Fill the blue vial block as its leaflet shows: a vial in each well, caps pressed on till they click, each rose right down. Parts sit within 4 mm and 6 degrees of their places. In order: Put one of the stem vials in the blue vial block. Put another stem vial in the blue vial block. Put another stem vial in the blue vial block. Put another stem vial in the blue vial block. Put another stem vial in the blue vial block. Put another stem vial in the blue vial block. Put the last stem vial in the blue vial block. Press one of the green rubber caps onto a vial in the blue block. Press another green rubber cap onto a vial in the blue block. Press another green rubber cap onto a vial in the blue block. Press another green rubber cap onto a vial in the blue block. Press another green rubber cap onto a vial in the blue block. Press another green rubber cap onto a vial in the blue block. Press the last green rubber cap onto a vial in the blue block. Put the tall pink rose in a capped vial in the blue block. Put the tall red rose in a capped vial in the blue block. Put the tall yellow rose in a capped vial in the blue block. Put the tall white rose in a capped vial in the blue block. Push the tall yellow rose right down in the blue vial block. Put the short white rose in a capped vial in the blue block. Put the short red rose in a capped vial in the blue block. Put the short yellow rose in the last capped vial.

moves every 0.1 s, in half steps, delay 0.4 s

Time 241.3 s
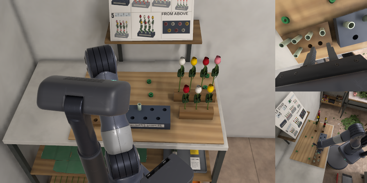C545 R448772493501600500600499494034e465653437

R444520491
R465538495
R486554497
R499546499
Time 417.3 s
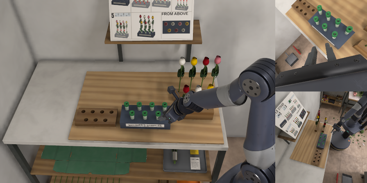C545 R518755461450579535557500582028e582643400

R508500503501502499500
R524506510504508496500
R546512522507516493500
R566516531513522493500
R581514538519524493500
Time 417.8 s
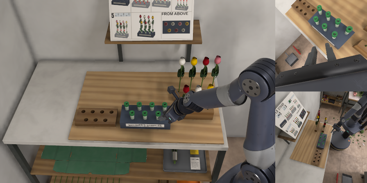C545 R518755461450579535557500582028e582643401

R588508537523526495500
R587502533527524499500
R577494525528520506500
R563486514527516513500
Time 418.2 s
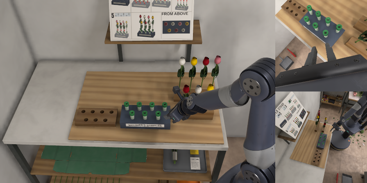C545 R526757466457578545566493575028e583643401

R545478501525508520500
R527476488519502526500
R512476475514498529500
R499478467508494528500
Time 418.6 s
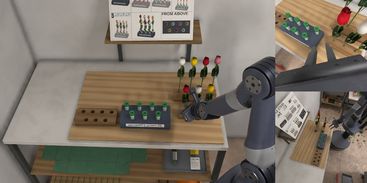C545 R544758473467568565578480560028e585643402

R493482467505492526500
R492486472501492521500
R495492480500494514500
R499496490
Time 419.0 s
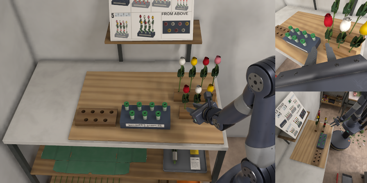C545 R551753471458551575582487555028e588643403

hold
hold
hold
hold
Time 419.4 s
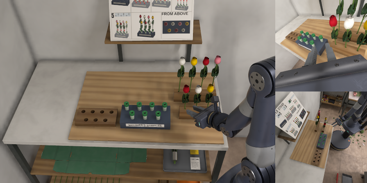C545 R549750465447543573581499559028e589643403

hold
R500500503
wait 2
R503500500
R510502502500498500500
R524504505500494500500
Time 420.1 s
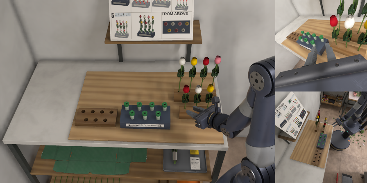C545 R549750465446542573580499559028e589643404

R546504511500490500500
R566506514499486501500
R576508515499484501500
R579508516500484500500
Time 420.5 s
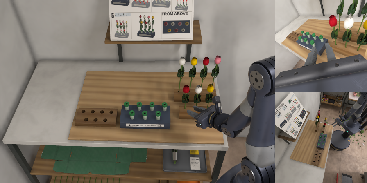C545 R551750465445542572580499560028e589643404

R579508516501482499500
R578508514500482500500
R578510517500484500500
R576510518500484500500
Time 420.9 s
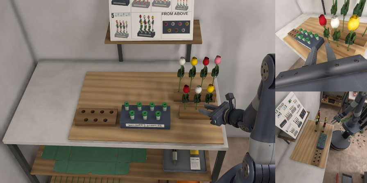C545 R565752468438542566573500569028e599644410

R575510523500482500500
R566512528500482500500
R552514539499480499500
R534514553499480499500
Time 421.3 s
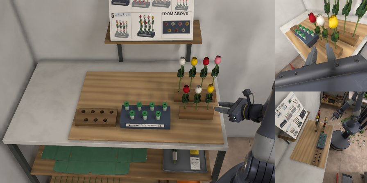C545 R582753472430542558563500577028e612647416

R521516565500478500500
R513518571500478500500
R509518572500478500500
R507516571501478499500
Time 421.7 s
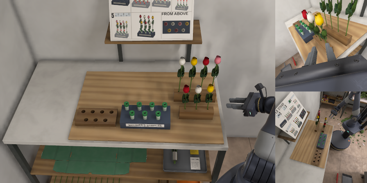C545 R596756480422542546551500586028e623653422

R507516574501476499500
R507514574501476501500
R506518572501478501500
R500524572500480500500
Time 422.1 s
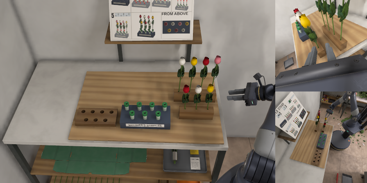C545 R598760496415542532535501593028e627663435

R489528566500482500500
R482526556500484500500
R481520538501488499500
R483514522503494500500
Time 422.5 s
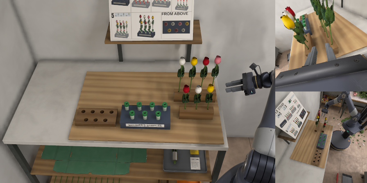C545 R599764512411542516518500598028e629676448

R490506507501498501500
hold
hold
hold
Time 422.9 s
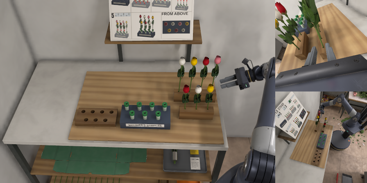C545 R596770523410543506506500600028e627690458

hold
hold
R499496499
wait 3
R493498496
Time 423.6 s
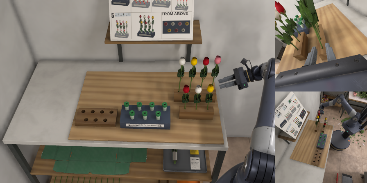C545 R595770524409542505506500600028e626692459

R485498495
R473500498
R466500499
R462498498
R463496497
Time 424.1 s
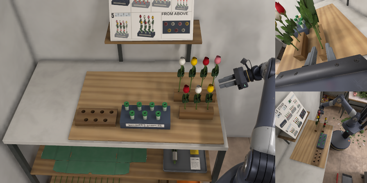C545 R594770523409542505506500600028e626691459

R472496497
R484498498
hold
R497498497
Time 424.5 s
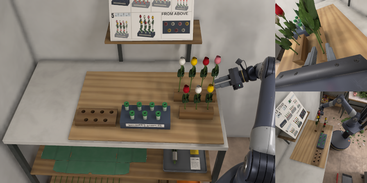C545 R588770523409542505506500600028e622690459

hold
hold
R499498499500500500472
hold
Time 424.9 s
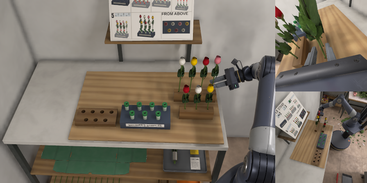C545 R584770523409542505506500600028e620689459

hold
hold
hold
hold
hold
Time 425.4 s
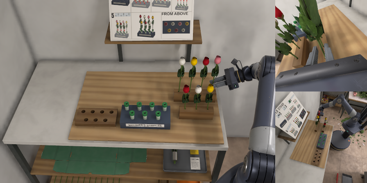C545 R583770523409542505506500600016e620688459

hold
R501492499
R501484499
R501470499
R501460499
R501452499
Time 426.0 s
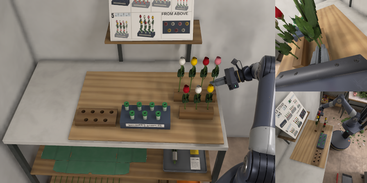C545 R583770523409542505506500600004e620688459

R501450499
R501450499
R500454497
R500466497
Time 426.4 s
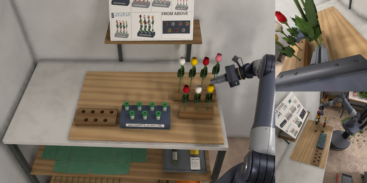C545 R583764523409542505506500600004e620685457

R500478497
R499488499
hold
hold
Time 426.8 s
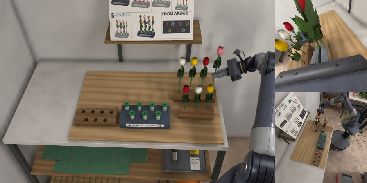C545 R584753523409542506506500600004e619678453

hold
R507492496
R516480493
R527464488
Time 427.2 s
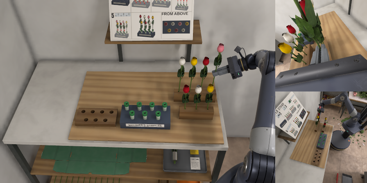C545 R584751523409542505506500600004e619678453

R538456482500502500500
R537460472500506500500
R533466462500512500500
R522478451500520500500
R514490442500524500500
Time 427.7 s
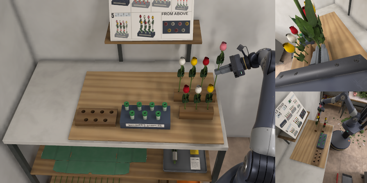C545 R587747522409542506506500600004e620676451

R508496439500528500500
R504498438499530499500
R494498439499528499500
R484498443500528500500
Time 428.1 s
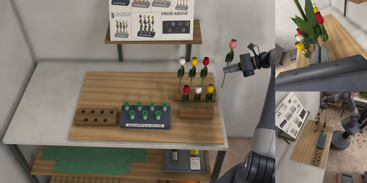C545 R594740514410542514516500599004e622666441

R475498446500530500500
R468500444500530500500
R467500446500528500500
R464502446500530500500
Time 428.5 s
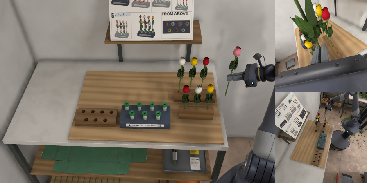C545 R595739501416542534537500593004e620655427

R463500450499530499500
R460500455499528499500
R454500467500524500500
R447500476500520500500
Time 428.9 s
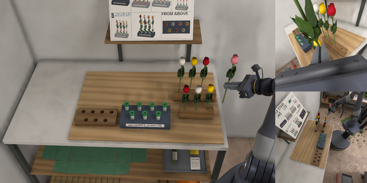C545 R588739488427542554560500580004e611645410

R437500489500518500500
R432498499500516500500
R429498504500516500500
R431496506501516501500
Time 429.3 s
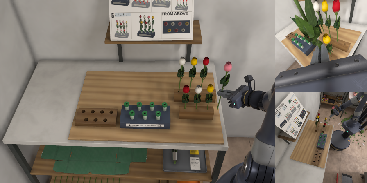C545 R581740479439542567574500568004e605642400

R428496506501516501500
R431494506500514500500
R431496506500514500500
R428498506501516501500
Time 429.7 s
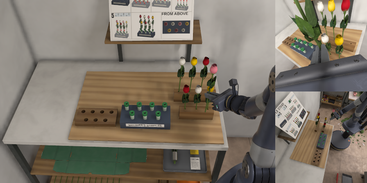C545 R566740478448543574582500557004e598640394

R429500504500516500500
R429498504500516500500
R431496506499516501500
R435498510499514501500
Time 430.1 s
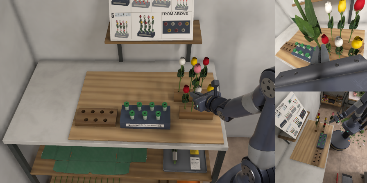C545 R550739479457542580588500548004e593641394

R440498522500512500500
R443498533500512500500
R445500544499512501500
R450504551497510500500
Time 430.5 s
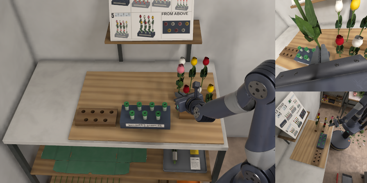C545 R534739480467542584593500537004e584642397

R451506553499508499500
R452506552500508500500
R457510547499508501500
R464514540499506501500
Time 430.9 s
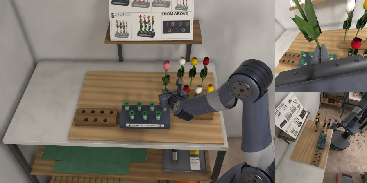C545 R520739486475543587596500528004e574646403

R480516522
R496516507
R503510500
hold
